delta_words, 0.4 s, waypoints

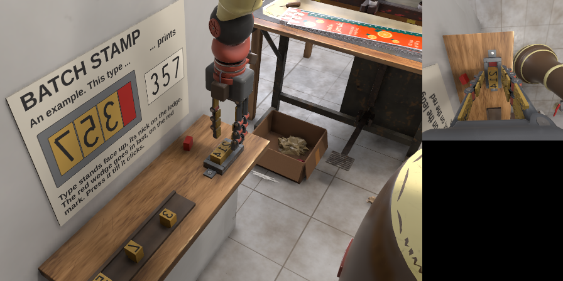R 38 608 697, 0 100 0, 83 0 -55, 44. Camera 1476, 0 67 74, 100 0 0

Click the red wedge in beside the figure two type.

R left 26 up 13 away 8 tipaway 1 cw 23 tipleft 2
